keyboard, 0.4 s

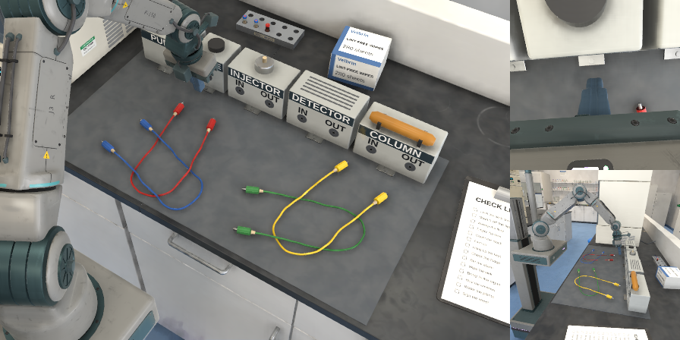R -107 938 974, 12 97 21, 86 0 -51, 0. Base. Camera 1804, 2 79 61, 100 -3 0

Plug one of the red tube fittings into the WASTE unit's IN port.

> a22 r15 s23 q3 z21
